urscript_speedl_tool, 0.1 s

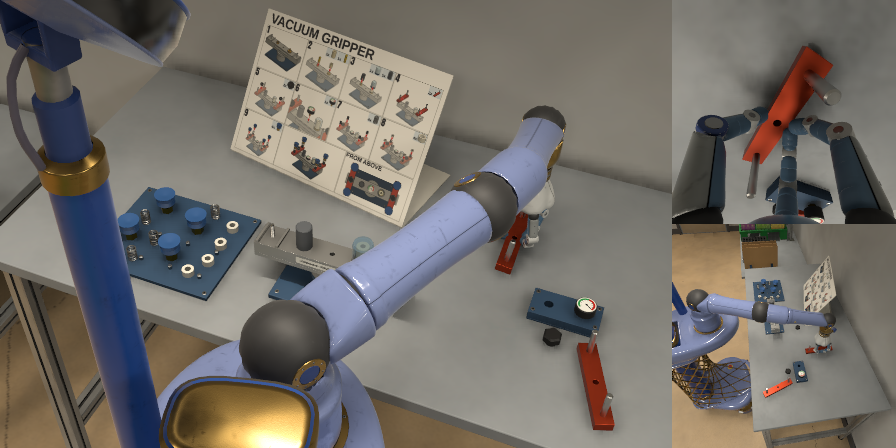R 351 1122 1170, 0 100 0, 92 0 -38, 20, tips 0 -28 146, 7 11 142, -4 11 142. Base. Camera 1145, 1 68 73, 100 -1 0

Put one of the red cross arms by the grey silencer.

speedl(in_tool([0.002, 0.004, 0.005, 0.00, 0.00, 0.00]), a=5)
rq_move(246)
set_thumb([0.000, 0.000, 0.000])
set_index([0.000, 0.000, 0.000])
set_middle([0.000, 0.000, 0.000])
set_base([0.000, 0.000, 0.00])
